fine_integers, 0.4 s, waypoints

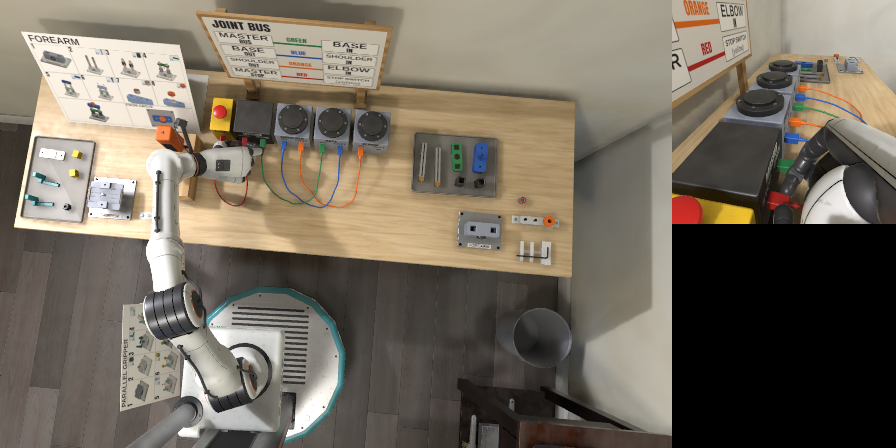R 743 34 837, 55 -8 -83, -15 -99 0, 2, tips 23 50 154, 26 81 157, 9 64 89, -14 61 80, -31 59 72. Base. Camera 322 -262 2205, 14 1 -99, 5 -100 0
74312,3362,83701,29581,-2239,8911,152,2273,4971,15366,2568,8107,15690,939,6399,8908,-1404,6105,7965,-3104,5937,7231,0,0,0

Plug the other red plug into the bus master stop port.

74308,3410,83702,29789,-1344,8960,0,2751,7040,14315,3058,5831,14194,943,6339,8996,-1445,6072,7976,-3036,5903,7279,-4,2,-2
